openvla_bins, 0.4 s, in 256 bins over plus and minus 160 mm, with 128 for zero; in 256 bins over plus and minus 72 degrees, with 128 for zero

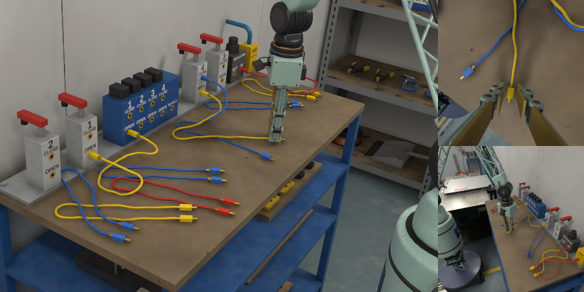R 161 -43 1741, -8 87 48, -1 -48 88, 28. Base. Camera 823, 9 -87 -48

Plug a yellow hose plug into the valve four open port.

128 132 130 128 128 128 41 128 128 128
